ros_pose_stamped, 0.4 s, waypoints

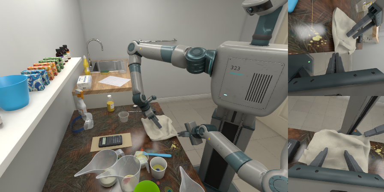R 79 -442 825, -38 38 -85, 70 71 0, 70. L 101 -265 825, -37 -64 -67, -33 -58 74, 3. Camera 862 -38 1508, -73 -50 -46, -56 83 0
right_pose: {position: {x: 0.0794, y: -0.4420, z: 0.8246}, orientation: {x: -0.362, y: -0.890, z: -0.106, w: 0.256}}
right_gripper: {position: 0.0697}
left_pose: {position: {x: 0.1011, y: -0.2645, z: 0.8248}, orientation: {x: 0.883, y: -0.236, z: -0.104, w: 0.392}}
left_gripper: {position: 0.0029}

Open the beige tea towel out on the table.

right_pose: {position: {x: 0.0635, y: -0.4211, z: 0.8249}, orientation: {x: -0.423, y: -0.863, z: -0.124, w: 0.249}}
left_pose: {position: {x: 0.1088, y: -0.2488, z: 0.8244}, orientation: {x: 0.883, y: -0.236, z: -0.104, w: 0.392}}
left_gripper: {position: 0.0051}
